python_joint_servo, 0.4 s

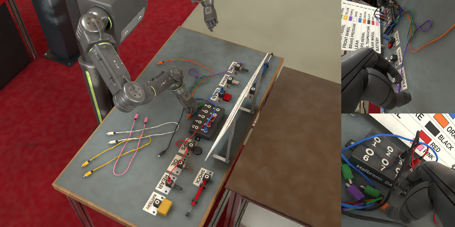R joints 63 32 -108 110 19 -80 110, 445 -90 45, 0 0 -100, 98 -22 0, 12, tips 13 22 105, 13 56 105, 5 36 62, -8 34 56, -18 33 50. L joints 66 103 -102 121 117 -23 -88, 344 384 143, 32 12 -94, -37 93 0, 12, tips 12 -22 105, 13 -57 105, 5 -37 62, -8 -34 55, -18 -33 50. Torso joints 764. Base. Camera 902 -1080 1381, -31 54 -78, 89 46 -3
right.servo_j([1.102, 0.558, -1.879, 1.916, 0.328, -1.400, 1.921])
right.gripper.move(0.012)
right.move_thumb(0.013, 0.022, 0.105)
right.move_index(0.013, 0.056, 0.105)
right.move_middle(0.005, 0.036, 0.062)
right.move_ring(-0.008, 0.034, 0.056)
right.move_little(-0.018, 0.033, 0.050)
left.servo_j([1.151, 1.805, -1.786, 2.107, 2.035, -0.397, -1.538])
left.gripper.move(0.012)
left.move_thumb(0.012, -0.022, 0.105)
left.move_index(0.013, -0.057, 0.105)
left.move_middle(0.005, -0.037, 0.062)
left.move_ring(-0.008, -0.034, 0.055)
left.move_little(-0.018, -0.033, 0.050)
torso.move(0.764)
base.move(0.000, 0.000, 0.000)

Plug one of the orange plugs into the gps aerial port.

right.servo_j([1.062, 0.533, -1.890, 1.850, 0.300, -1.378, 1.950])
right.gripper.move(0.005)
right.move_thumb(0.013, 0.029, 0.103)
right.move_index(0.013, 0.052, 0.104)
right.move_middle(0.005, 0.036, 0.061)
right.move_ring(-0.008, 0.034, 0.054)
right.move_little(-0.018, 0.033, 0.049)
left.servo_j([1.151, 1.803, -1.788, 2.105, 2.036, -0.395, -1.540])
left.move_index(0.012, -0.057, 0.106)
left.move_middle(0.006, -0.037, 0.062)
